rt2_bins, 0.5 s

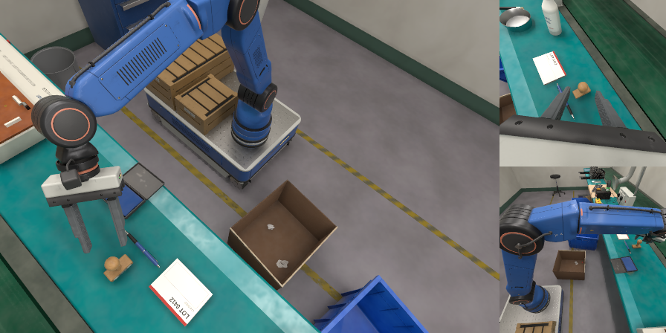R 478 -904 112, 48 -34 -81, -59 -81 -1, 62. Camera 768 -865 750, -25 45 -86, 75 65 12

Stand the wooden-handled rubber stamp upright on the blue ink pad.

0 144 116 98 127 127 128 143
